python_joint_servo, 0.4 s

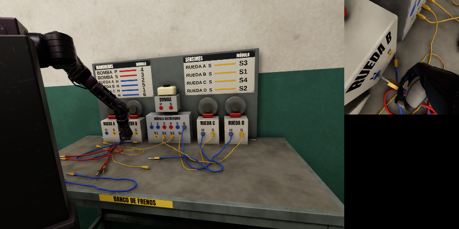R joints 80 7 140 85 -65 -40 29, 430 -394 49, 60 32 -73, -52 -54 -66, 1, tips 13 27 91, 16 43 92, 5 38 53, -9 35 47, -18 35 43. Torso joints 884. Base. Camera -688 -199 423, 88 -41 -22, -44 -90 -7
arm.servo_j([1.402, 0.118, 2.443, 1.480, -1.133, -0.695, 0.510])
arm.gripper.move(0.001)
arm.move_thumb(0.013, 0.027, 0.091)
arm.move_index(0.016, 0.043, 0.092)
arm.move_middle(0.005, 0.038, 0.053)
arm.move_ring(-0.009, 0.035, 0.047)
arm.move_little(-0.018, 0.035, 0.043)
torso.move(0.884)
base.move(0.000, 0.000, 0.000)

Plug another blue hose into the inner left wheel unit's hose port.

arm.servo_j([1.405, 0.115, 2.443, 1.485, -1.132, -0.696, 0.508])
arm.gripper.move(0.000)
arm.move_thumb(0.016, 0.040, 0.084)
arm.move_index(0.019, 0.029, 0.082)
